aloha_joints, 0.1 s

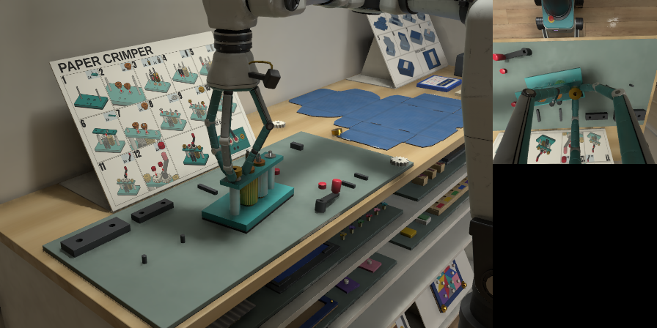R joints 97 14 -86 118 95 -91 43, 436 108 111, -1 2 -100, 50 87 1, 23, tips 0 -18 200, 18 8 200, -14 9 200. Torso joints 304. Base. Camera -152 692 485, 63 -66 -40, -72 -69 -1
[1.699, 0.248, -1.509, 2.051, 1.655, -1.591, 0.756, 0.13, 0.000, -0.018, 0.200, 0.018, 0.008, 0.200, -0.014, 0.009, 0.200, 0.304, 0.000, 0.000, 0.000]

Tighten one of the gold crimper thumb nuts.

[1.716, 0.251, -1.525, 2.063, 1.649, -1.574, 1.392, 0.04, 0.000, -0.007, 0.196, 0.000, 0.000, 0.194, -0.001, 0.000, 0.194, 0.304, 0.000, 0.000, 0.000]
